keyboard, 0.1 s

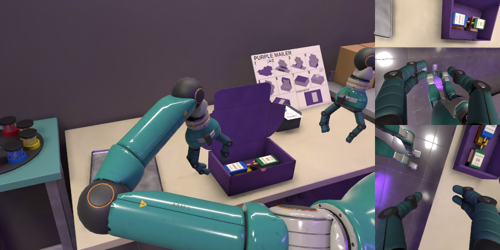R 471 519 893, -22 97 -13, -66 -5 75, 60, tips 0 -39 145, 12 37 146, -12 38 147. L 67 505 716, 29 93 20, 88 -34 31, 40, tips 0 29 145, 12 -28 146, -12 -28 146. Base. Camera 713, 0 48 88, 100 1 0

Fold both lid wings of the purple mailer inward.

R> a8 r8 w17 k3 e1 j5 x10 thumb 0 6 -1 index 0 -6 -1 middle 0 -4 -1 L> a5 w17 i4 e6 j1 x1 index 0 -1 1 middle 0 -2 0
